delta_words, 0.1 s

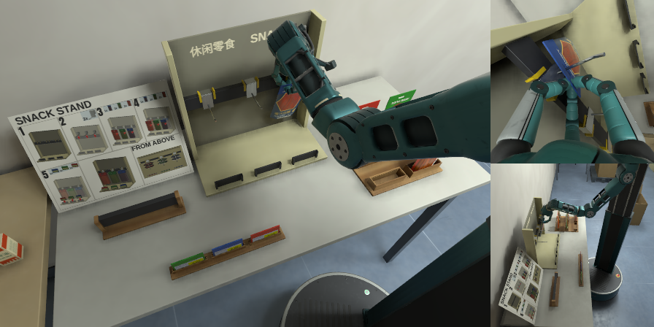R 103 536 709, -9 94 32, -69 17 -71, 0, tips 0 -6 151, 8 5 151, -5 3 151. Base. Camera 765, -3 79 62, 100 3 0

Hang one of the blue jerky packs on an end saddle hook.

R down 1 tipaway 0 open 33t500524483i471483474m529483473 B500500500
